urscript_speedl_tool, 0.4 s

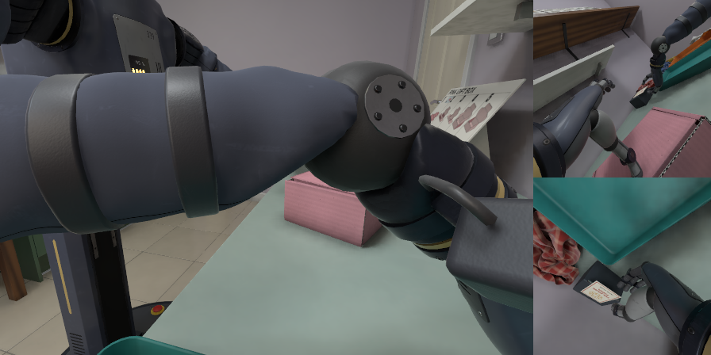R 241 123 113, 99 2 -16, -2 100 1, 33, tips 15 23 124, 21 70 125, 4 70 125, -12 72 121, -27 75 109. L 148 75 465, 36 70 -61, -21 70 68, 96, tips 15 37 105, 21 -130 106, 4 -130 108, -12 -131 104, -30 -124 85. Base. Camera 1011, 0 27 96, 100 -1 0

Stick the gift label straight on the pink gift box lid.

speedl(in_tool([0.003, 0.028, 0.056, 0.04, -0.01, -0.01]), a=5) # right
rq_move(183) # right
set_thumb([0.000, 0.003, 0.000]) # right
set_index([0.000, -0.002, 0.000]) # right
set_middle([0.000, -0.007, 0.000]) # right
set_ring([0.000, 0.000, 0.000]) # right
set_little([0.000, -0.007, 0.000]) # right
speedl(in_tool([0.000, 0.000, 0.000, 0.00, 0.00, 0.00]), a=5) # left
rq_move(0) # left
set_thumb([0.000, 0.000, 0.000]) # left
set_index([0.000, 0.000, 0.000]) # left
set_middle([0.000, 0.000, 0.000]) # left
set_ring([0.000, 0.000, 0.000]) # left
set_little([0.000, 0.000, 0.000]) # left
set_base([0.000, 0.000, 0.000])
